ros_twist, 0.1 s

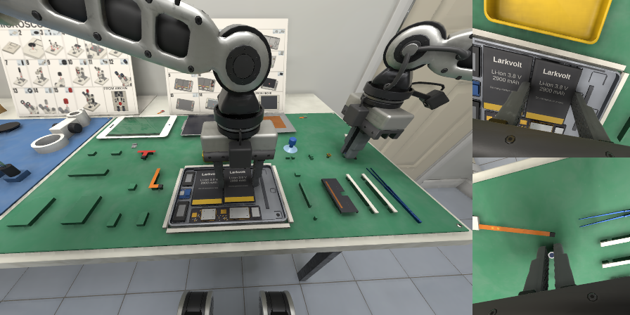R 421 -274 20, 1 0 -100, -100 -5 -1, 9. L 332 -4 17, 0 0 -100, 5 -100 0, 57. Base. Head 0 41. Camera 124 0 261, 75 0 -66, 0 -100 0

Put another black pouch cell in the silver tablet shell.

right_twist: {linear: {x: 0.000, y: 0.000, z: 0.000}, angular: {x: 0.00, y: 0.00, z: 0.00}}
right_gripper: {position: 0.008}
left_twist: {linear: {x: 0.000, y: 0.000, z: 0.000}, angular: {x: 0.00, y: 0.00, z: 0.00}}
left_gripper: {position: 0.067}
cmd_vel: {linear: {x: 0.000, y: 0.000}, angular: {z: 0.00}}
head: {pan: 0.00, tilt: 0.00}
